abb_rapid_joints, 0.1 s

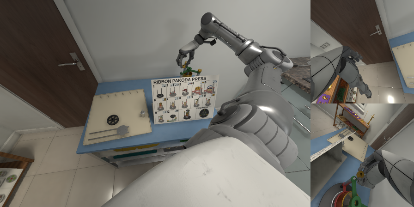R joints 23 84 -6 86 116 -85 -56, 538 -578 264, -1 1 -100, 46 89 0, 20, tips 15 32 134, 26 68 136, 7 69 135, -11 46 60. L joints 62 69 -19 124 75 -106 57, 583 312 465, 0 0 -100, -100 0 0, 104, tips 9 10 133, 25 -112 135, 7 -113 135, -11 -113 131. Torso joints 749. Base. Head -35 50. Camera 118 -46 642, 52 -36 -77, -57 -82 0
T_ROB_R: MoveAbsJ [22.7,84.4,-6.3,85.8,116.3,-84.9,-56.4], vmax, fine, tool0;
T_ROB_R: g_MoveTo 20.2;
T_ROB_R: Set_thumb [15.5,31.8,134.0];
T_ROB_R: Set_index [25.6,67.7,135.5];
T_ROB_R: Set_middle [6.6,68.8,135.0];
T_ROB_R: Set_ring [-11.2,46.4,59.9];
T_ROB_L: MoveAbsJ [61.6,69.1,-18.7,124.3,75.0,-106.4,56.8], vmax, fine, tool0;
T_ROB_L: g_MoveTo 103.7;
T_ROB_L: Set_thumb [8.8,9.9,133.1];
T_ROB_L: Set_index [24.9,-112.5,134.8];
T_ROB_L: Set_middle [6.5,-112.6,135.3];
T_ROB_L: Set_ring [-11.3,-113.2,131.3];
Set_torso [749.0];
Set_base [0.0,0.0,0.0];
Set_head [-35.0,50.4];

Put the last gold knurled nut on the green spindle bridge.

T_ROB_R: MoveAbsJ [21.6,83.6,-6.4,86.0,115.5,-83.8,-57.0], vmax, fine, tool0;
T_ROB_R: g_MoveTo 5.4;
T_ROB_R: Set_thumb [15.0,41.9,130.8];
T_ROB_R: Set_index [24.8,62.9,133.3];
T_ROB_R: Set_middle [6.4,64.8,133.1];
T_ROB_R: Set_ring [-11.2,45.8,60.2];
Set_base [-0.1,0.1,0.0];
Set_head [-34.9,50.4];
